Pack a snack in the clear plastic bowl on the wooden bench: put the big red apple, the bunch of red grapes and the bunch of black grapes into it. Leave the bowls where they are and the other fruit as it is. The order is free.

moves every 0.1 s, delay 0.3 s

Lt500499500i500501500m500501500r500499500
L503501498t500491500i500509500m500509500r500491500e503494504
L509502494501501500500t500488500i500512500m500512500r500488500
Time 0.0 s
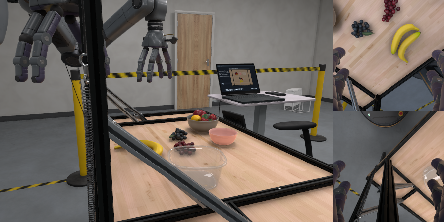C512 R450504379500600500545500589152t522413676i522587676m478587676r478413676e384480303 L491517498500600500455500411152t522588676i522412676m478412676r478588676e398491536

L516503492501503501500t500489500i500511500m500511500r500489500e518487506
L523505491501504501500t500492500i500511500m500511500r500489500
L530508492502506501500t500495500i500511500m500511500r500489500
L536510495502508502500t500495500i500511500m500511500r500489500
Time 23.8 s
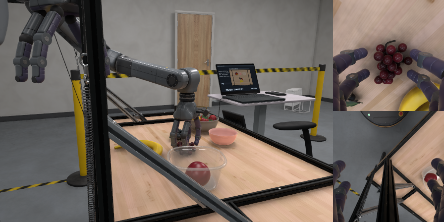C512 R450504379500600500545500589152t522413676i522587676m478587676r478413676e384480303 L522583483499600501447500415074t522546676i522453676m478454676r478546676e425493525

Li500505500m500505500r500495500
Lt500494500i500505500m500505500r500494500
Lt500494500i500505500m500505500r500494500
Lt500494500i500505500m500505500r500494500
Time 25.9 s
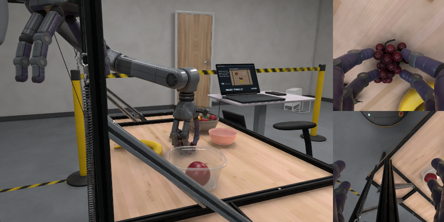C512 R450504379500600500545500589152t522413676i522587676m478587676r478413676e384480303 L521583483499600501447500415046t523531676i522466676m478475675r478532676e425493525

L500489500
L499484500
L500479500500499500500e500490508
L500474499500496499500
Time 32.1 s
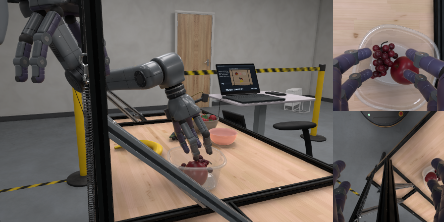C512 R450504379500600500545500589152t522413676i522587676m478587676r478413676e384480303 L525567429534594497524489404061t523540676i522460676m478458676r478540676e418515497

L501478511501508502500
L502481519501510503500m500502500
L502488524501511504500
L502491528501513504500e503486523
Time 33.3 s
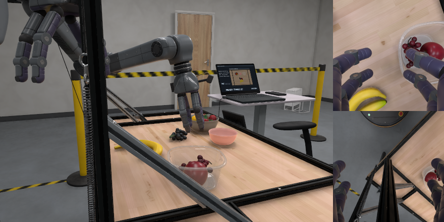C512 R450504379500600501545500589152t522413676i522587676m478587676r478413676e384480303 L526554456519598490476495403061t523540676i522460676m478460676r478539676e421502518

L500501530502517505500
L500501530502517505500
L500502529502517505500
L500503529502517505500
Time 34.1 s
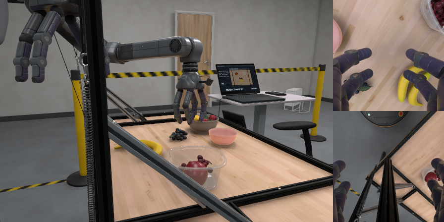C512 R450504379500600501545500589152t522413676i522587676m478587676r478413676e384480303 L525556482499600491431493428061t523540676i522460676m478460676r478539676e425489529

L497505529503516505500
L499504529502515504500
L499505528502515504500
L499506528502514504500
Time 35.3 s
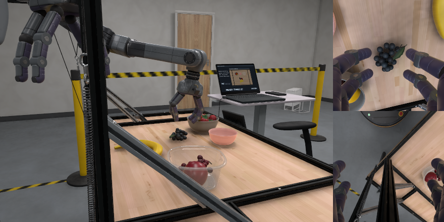C512 R450504379500600500545500589152t522413676i522587676m478587676r478413676e384480303 L522565519480598505403482482061t523540676i522460676m478460676r478539676e430478534

hold
hold
hold
hold
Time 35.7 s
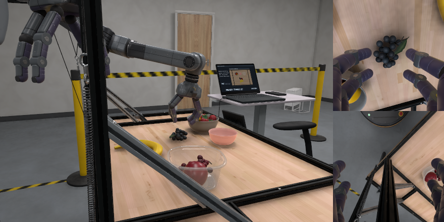C512 R450504379500600500545500589152t522413676i522587676m478587676r478413676e384480303 L521567522480598507403481485061t523540676i522460676m478460676r478539676e429478534

L499502500t499508500i500492500m500491500r500509500
L498504501499500498500t499517500i500483500m500483500r500517500
L496508502499500497500t500522500i500478500m500477500r500523500
L494512503499500496500i500483500
L493516502498500495500
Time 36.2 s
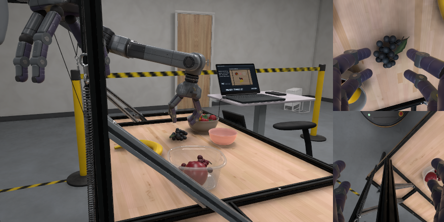C512 R450504379500600500545500589152t522413676i522587676m478587676r478413676e384480303 L521568522481598506403482485075t522547676i522453676m478453676r478547676e428478535

L493518502498500494500e486499507
L493518502498500494500
L494517502498501494500
L495517502498501495500
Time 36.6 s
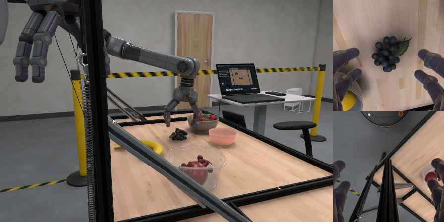C512 R450504379500600501545500589152t522413676i522587676m478587676r478413676e384480303 L518575523488599504402489485107t522563676i522437676m478437676r478563676e423478537

L498515501499500495500
L500513499499500496500
L500510499499500497500
L500506500
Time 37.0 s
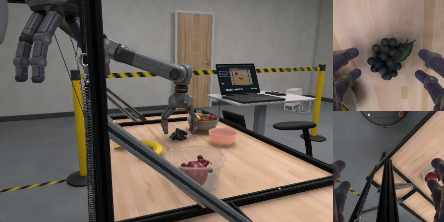C512 R450504379500600500545500589152t522413676i522587676m478587676r478413676e384480303 L517582524496600501401496486107t522563676i522437676m478437676r478563676e418480538

L499505500500500499500
L499502500500500499500
L499501500
hold
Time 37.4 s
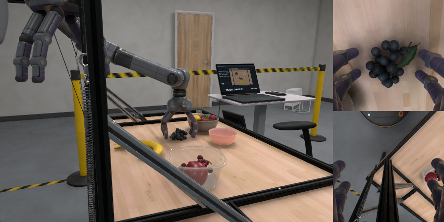C512 R450504379500600500545500589152t522413676i522587676m478587676r478413676e384480303 L517586524499600501401499486107t522563676i522437676m478437676r478563676e417481538

hold
Lt500494500i500504500m500503500r500496500
Lt500493500i500505500m500504500r500495500
Lm500504500r500495500
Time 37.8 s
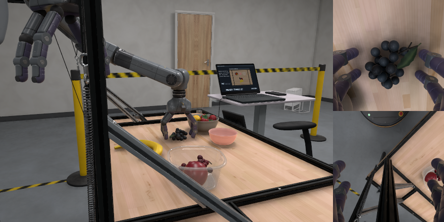C512 R450504379500600500545500589152t522413676i522587676m478587676r478413676e384480303 L517586524500600501401500486107t522563676i522437676m478437676r478563676e416481538

Lt500498500i500505500m500504500r500495500
Li500505500m500504500r500495500
Li500505500m500504500r500495500
Lt500498500i500505500m500505500r500495500
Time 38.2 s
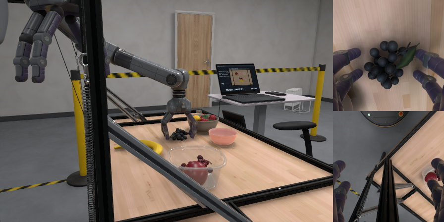C512 R450504379500600500545500589152t522413676i522587676m478587676r478413676e384480303 L517586524500600501401500486096t522557676i522442676m478441676r478558676e416481538

Lt500497500i500505500m500505500r500495500
Lt500497500i500505500m500505500r500495500
Lt500496500i500505500m500505500r500495500
Lt500495500i500505500m500505500r500495500
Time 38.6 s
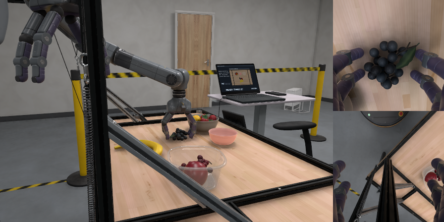C512 R450504379500600500545500589152t522413676i522587676m478587676r478413676e384480303 L517586524500600501401500486089t522555676i522448676m478446676r478552676e416481538

Lt500495500i500505500m500505500r500495500
Lt499500500i500505500m500505500r500495500
Lt500501500i500500499m500500499r500495500
Li500499500m500499500r500495500
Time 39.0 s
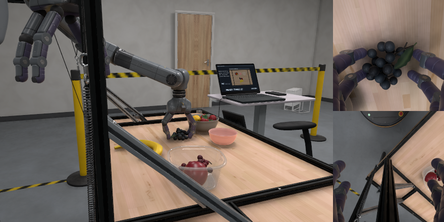C512 R450504379500600500545500589152t522413676i522587676m478587676r478413676e384480303 L517586524500600501401500486080t522551676i522452676m478451676r478547676e416481538

Lr500495500
Lr500495500
Lr500495500
Lr500495500
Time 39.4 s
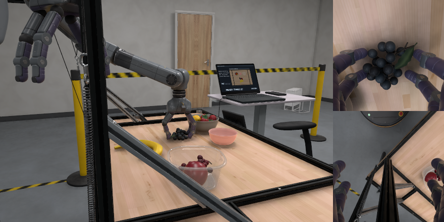C512 R450504379500600500545500589152t522413676i522587676m478587676r478413676e384480303 L517586524500600501401500486082t522553676i522452676m478451676r478541676e416481538

Lr500495500
Lr500495500
Lt500498500i500503500m500503500r500498500
Lt500494499i500508499m500508499r500493498
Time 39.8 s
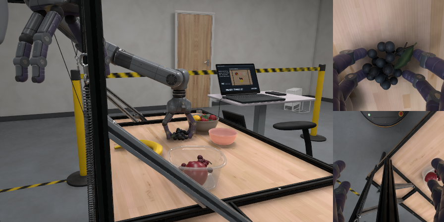C512 R450504379500600500545500589152t522413676i522587676m478587676r478413676e384480303 L517586524500600501401500486082t522553676i522452676m478450676r478536676e416481538

Lt500491499i500513498m500513498r500489497
Li500513498m500513498r500488497
hold
L500499500t500492500i500512499
hold
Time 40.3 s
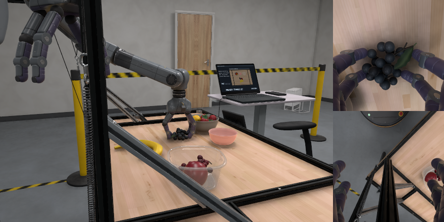C512 R450504379500600500545500589152t522413676i522587676m478587676r478413676e384480303 L517586524499600501401500486078t522550676i522454676m478452676r478534676e416481538

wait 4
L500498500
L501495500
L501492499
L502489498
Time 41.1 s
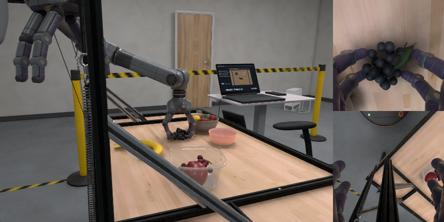C512 R450504379500600500545500589152t522413676i522587676m478587676r478413676e384480303 L517586524500600501401500486078t522550676i522454676m478453676r478534676e416481538

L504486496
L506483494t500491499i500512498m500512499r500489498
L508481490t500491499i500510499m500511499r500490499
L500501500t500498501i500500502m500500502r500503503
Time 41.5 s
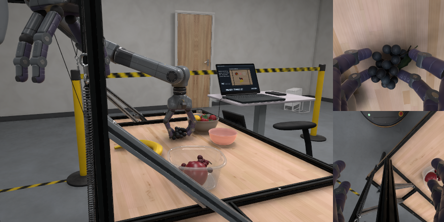C512 R450504379500600500545500589152t522413676i522587676m478587676r478413676e384480303 L518581523500600501401500486060t522543676i522464675m478462674r478524673e416480539

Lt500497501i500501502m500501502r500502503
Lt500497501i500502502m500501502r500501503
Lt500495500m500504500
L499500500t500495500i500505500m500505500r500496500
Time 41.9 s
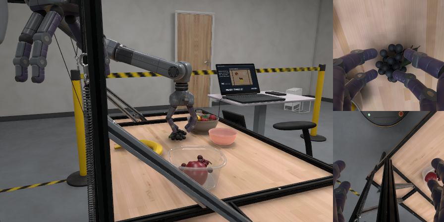C512 R450504378500600501545500589152t522413676i522587676m478587676r478413676e384480303 L518580522499600501401499486050t522537676i522469676m478468676r478521675e417479539

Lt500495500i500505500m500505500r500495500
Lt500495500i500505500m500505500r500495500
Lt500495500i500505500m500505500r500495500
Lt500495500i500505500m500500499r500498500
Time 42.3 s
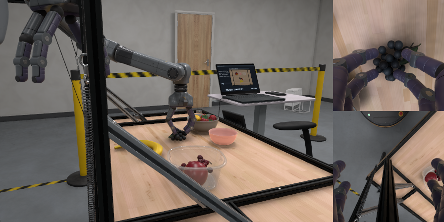C512 R450504379500600500545500589152t522413676i522587676m478587676r478413676e384480303 L518580522500600501401500486037t522530676i522475676m478473676r478518676e417479539

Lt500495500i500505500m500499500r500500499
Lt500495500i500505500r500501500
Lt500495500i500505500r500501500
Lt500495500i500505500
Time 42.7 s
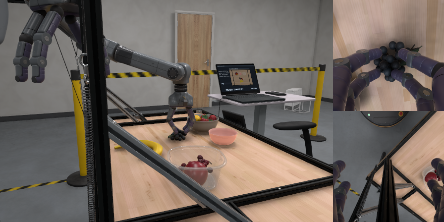C512 R450504379500600500545500589152t522413676i522587676m478587676r478413676e384480303 L519579522500600501401500486025t522524676i522480676m478475675r478515676e417479539

L500498500500499500500t500508500i500488500m500497500r500515500
L500495500500498500500t500519500i500479500m500489500r500522500
L500493500500496500500t500526500i500471500m500481500r500527500
L500493500500493500500t500526500i500471500m500475500r500527500
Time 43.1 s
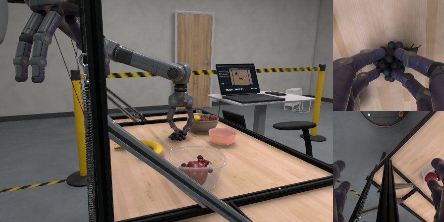C512 R450504379500600500545500589152t522413676i522587676m478587676r478413676e384480303 L519579522500600501401500486018t522521676i522483676m478474676r478518676e417479539

L499493500500489500500t500525500i500472500m500473500r500527500
L499495500500486500500t500521500i500476500m500477500r500524500
L500497499500484500500i500485499
L501498500500482500500
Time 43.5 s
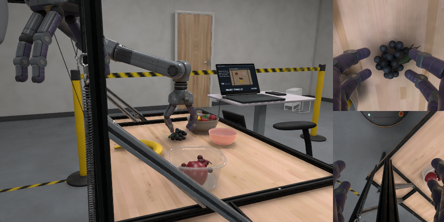C512 R450504379500600500545500589152t522413676i522587676m478587676r478413676e384480303 L519576523500600500403500475086t522553676i522449677m478449676r478551677e416479539

L500499500500482500500
L500499500500482500500
L500499500500482500500
L500500501500482500500e499504498
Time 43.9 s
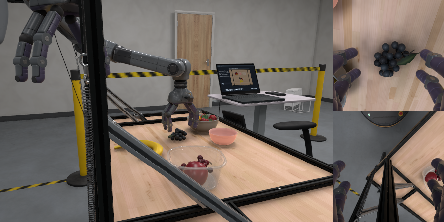C512 R450504379500600500545500589152t522413676i522587676m478587676r478413676e384480303 L519575523500600500413500450113t522566676i522434676m478435676r478566676e414482538

L499501501500482500500
L499501501500481500500
L500501501500481500500
L500502501501482500500
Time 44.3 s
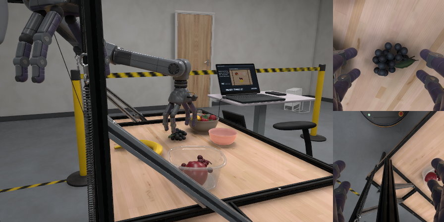C512 R450504379500600500545500589152t522413676i522587676m478587676r478413676e384480303 L518575523500600500430500428113t522566676i522434676m478435676r478566676e414485537

L500502502501482500500
L500504502500482500500
L500504503500483500500
L499506502500483500500
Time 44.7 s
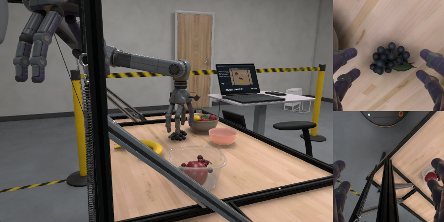C512 R450504379500600500545500589152t522413676i522587676m478587676r478413676e384480303 L518576524499600500454500411113t522566676i522434676m478435676r478566676e413488535

L500507502500484500500
L500508503500488500500
L499509502500492500500
L500509500
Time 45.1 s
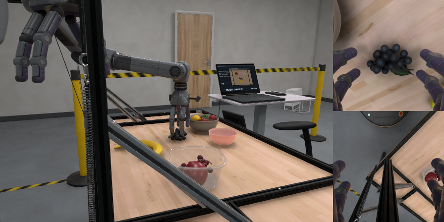C512 R450504379500600500545500589152t522413676i522587676m478587676r478413676e384480303 L518579525499600500479500402113t522566676i522434676m478435676r478566676e412492532

L500509500501499499500
L499509500e501499500
L499508500500500500500
L500505500
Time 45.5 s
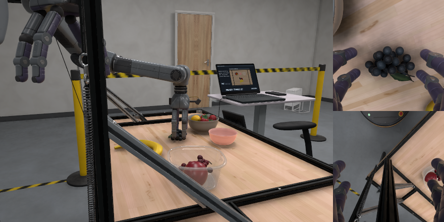C512 R450504379500600500545500589152t522413676i522587676m478587676r478413676e384480303 L518583525500600500486500401113t522566676i522434676m478435676r478566676e412494530

L500504499
hold
hold
hold
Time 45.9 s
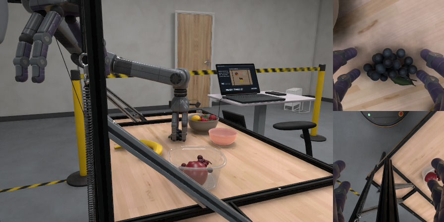C512 R450504379500600500545500589152t522413676i522587676m478587676r478413676e384480303 L518586525499600500486500401113t522566676i522434676m478435676r478566676e413494530

Lt500493499i500505500m500504499r500496499
L501500500
Lt500495500i500506500m500504500r500496500
Li500506500m500506500r500495500
L500499499i500505500m500506500r500494500
Lt500499500i500505500m500505500
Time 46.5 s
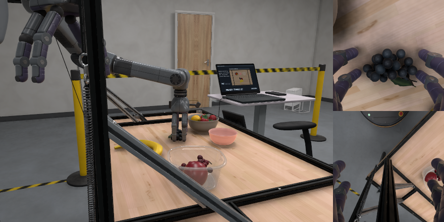C512 R450504379500600500545500589152t522413676i522587676m478587676r478413676e384480303 L518586525500600500486500401103t522560676i522438676m478438675r478562676e413494530

Lt500497500i500505500m500506500r500495500
Lt500497500i500505500m500506500r500494500
Lt500496500i500505500
Lt500496500i500505500m500501500r500499500
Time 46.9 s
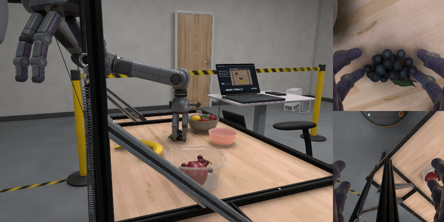C512 R450504379500600500545500589152t522413676i522587676m478587676r478413676e384480303 L518586525500600500486500401097t522559676i522444676m478444676r478557676e413494530

Li500505500
Lt500496500i500505500
Lt500496500i500505500
Lt500495500i500505500
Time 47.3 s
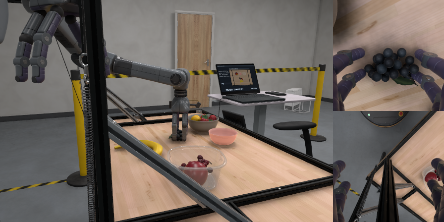C512 R450504379500600500545500589152t522413676i522587676m478587676r478413676e384480303 L518586525500600500486500401086t522555676i522450676m478446676r478555676e413494530

Lt500495500i500505500
Lt500495500i500505500
Lt500495500i500505500
Lt500495500i500505500
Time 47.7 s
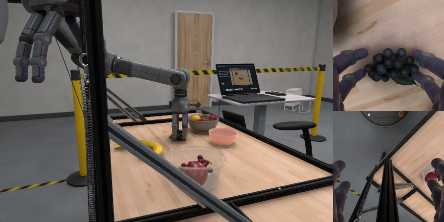C512 R450504379500600500545500589152t522413676i522587676m478587676r478413676e384480303 L518586525500600500486500401076t522550676i522455676m478446676r478555676e413494530

Lt500495500i500505500
Lt500495500i500505500
Lt500495500i500505500
Lt500495499i500505500
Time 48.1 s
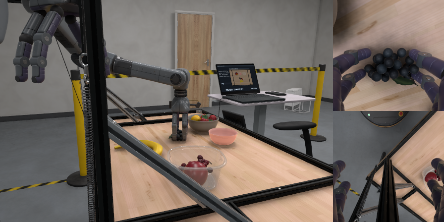C512 R450504379500600500545500589152t522413676i522587676m478587676r478413676e384480303 L518586525500600500486500401065t522544676i522461676m478446676r478555676e413494530

Lt500494499i500505500
Lt500499500i500505500m500501500
Lt500501500i500505500
Lt500497499i500504499m500505500r500495500
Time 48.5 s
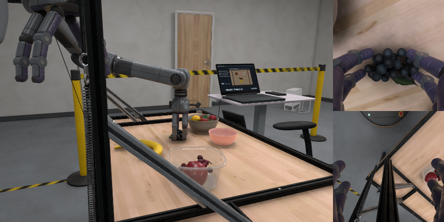C512 R450504379500600500545500589152t522413676i522587676m478587676r478413676e384480303 L518586525500600500486500401054t522540676i522467676m478445676r478555676e413494530

Lt500492499i500508498m500512500r500489500
Lt500487497i500513496m500517499r500482499
Li500514496m500517499
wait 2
L500499500
